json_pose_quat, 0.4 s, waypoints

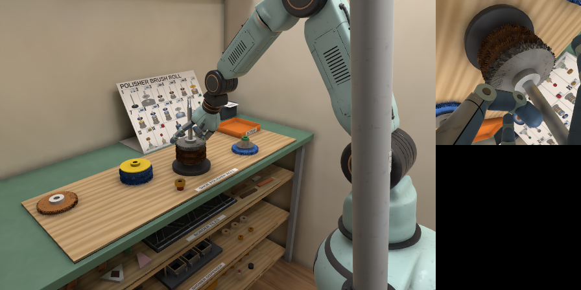R 530 -19 118, 44 -1 -90, 90 -2 45, 114, tips 0 27 99, 73 42 146, -73 42 146. Base. Camera -182 671 535, 61 -68 -40, -75 -67 0
{"arm": {"position": [0.530, -0.019, 0.118], "rotation": [0.164, 0.697, 0.680, 0.159], "gripper": 0.114, "thumb": [0.000, 0.027, 0.099], "index": [0.073, 0.042, 0.146], "middle": [-0.073, 0.042, 0.146]}, "base": [0.000, 0.000, 0.000]}

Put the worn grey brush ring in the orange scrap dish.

{"arm": {"position": [0.530, -0.019, 0.098], "rotation": [0.165, 0.697, 0.679, 0.160], "thumb": [0.000, 0.026, 0.097]}}
